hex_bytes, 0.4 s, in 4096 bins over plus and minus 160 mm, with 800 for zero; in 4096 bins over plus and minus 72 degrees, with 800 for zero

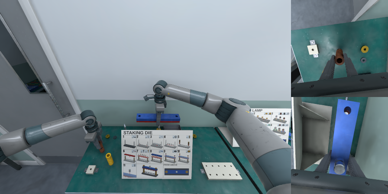R 87 529 507, 0 100 0, 1 0 100, 50. L -319 664 403, 0 100 0, -1 0 100, 30. Base. Camera 1552, 0 55 84, 100 0 0

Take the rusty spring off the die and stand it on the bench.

800800800800800800B0C7F180485B800800800CD8800800800
